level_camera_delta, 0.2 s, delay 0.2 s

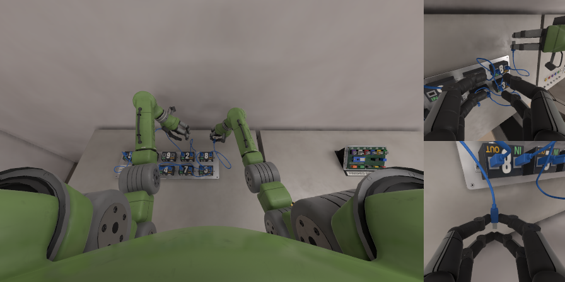R 21 756 456, -39 92 9, -91 -40 9, 6, tips 18 -10 145, 18 12 146, -18 4 145, -18 -5 145. L -147 636 394, 47 88 -8, 86 -47 -18, 27, tips 19 22 146, 18 -21 147, -18 -21 146, -18 21 147. Base. Head 0 60. Camera 839, 0 87 49, 100 0 0

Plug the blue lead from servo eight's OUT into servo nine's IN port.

R513480498483540528494t500528482i500459471m500462470r500538470 L500500500500500500501t500499500i500500500m500501500 B500500500 E499500
